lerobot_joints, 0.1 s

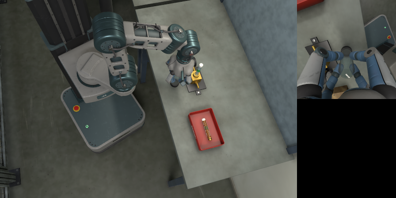R joints -28 -38 -14 132 0 62 -124, 307 298 80, 0 0 -100, -99 -17 0, 29, tips 0 -23 154, 24 0 155, 0 24 155, -24 0 155. Torso joints 518. Base. Camera 621 -126 1079, -27 24 -93, 55 84 5
{"j1.pos": -28.0, "j2.pos": -37.7, "j3.pos": -14.1, "j4.pos": 131.8, "j5.pos": 0.4, "j6.pos": 62.3, "j7.pos": -124.3, "grip.pos": 18, "thumb_x.pos": 0.0, "thumb_y.pos": -23.4, "thumb_z.pos": 154.5, "index_x.pos": 23.8, "index_y.pos": 0.0, "index_z.pos": 155.5, "middle_x.pos": 0.0, "middle_y.pos": 24.5, "middle_z.pos": 155.3, "ring_x.pos": -24.0, "ring_y.pos": 0.0, "ring_z.pos": 155.4, "t1.pos": 518.5, "forward.pos": 0.0, "left.pos": 0.0, "turn_left.pos": 0.0}

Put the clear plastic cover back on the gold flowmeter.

{"j1.pos": -28.0, "j2.pos": -37.8, "j3.pos": -16.0, "j4.pos": 127.9, "j5.pos": 0.6, "j6.pos": 68.1, "j7.pos": -124.4, "grip.pos": 9, "thumb_x.pos": 0.0, "thumb_y.pos": -5.1, "thumb_z.pos": 144.4, "index_x.pos": -7.6, "index_y.pos": 0.0, "index_z.pos": 135.5, "middle_x.pos": 0.0, "middle_y.pos": -6.4, "middle_z.pos": 136.2, "ring_x.pos": 7.5, "ring_y.pos": 0.0, "ring_z.pos": 135.6, "t1.pos": 518.6, "forward.pos": 0.1, "left.pos": 0.0, "turn_left.pos": 0.0}
